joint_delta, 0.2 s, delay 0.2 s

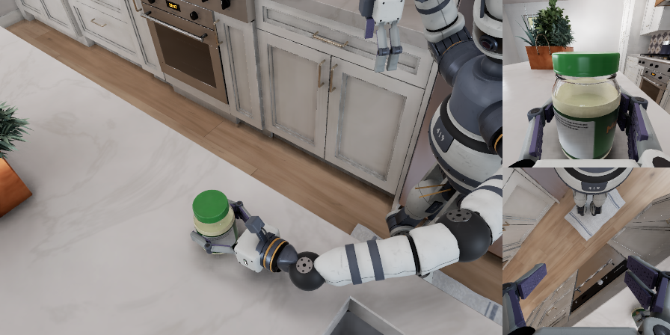R joints 159 8 74 67 -31 -109 61, 280 -28 227, 0 0 -100, 0 100 0, 120. L joints 110 40 56 49 32 -37 76, 679 254 59, 77 -64 -9, -64 -77 0, 81. Torso joints 442. Camera 572 745 762, 1 -67 -75, -99 8 -9

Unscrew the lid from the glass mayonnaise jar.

R501502500504501501501500 L522505491516495508512490
